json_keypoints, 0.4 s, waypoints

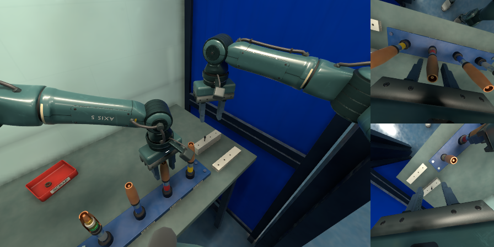R 535 -139 267, 0 -1 -100, -9 100 -1, 46. L 424 20 159, 0 0 -100, -58 82 0, 46. Base. Camera 114 -9 597, 77 -9 -64, -11 -99 0
{"right": {"points": [534.8, -138.3, 386.8, 538.0, -171.9, 266.9, 532.0, -106.0, 266.6]}, "left": {"points": [423.2, 20.5, 278.5, 404.7, 47.4, 158.4, 442.7, -6.5, 158.6]}, "base": [0.0, 0.0, 0.000]}

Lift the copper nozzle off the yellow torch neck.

{"right": {"points": [509.6, -103.7, 372.2, 521.0, -135.5, 252.4, 499.1, -72.9, 252.1]}, "left": {"points": [423.2, 28.5, 349.9, 404.5, 55.6, 229.9, 442.6, 1.6, 229.9]}, "base": [-0.1, -0.1, 0.000]}
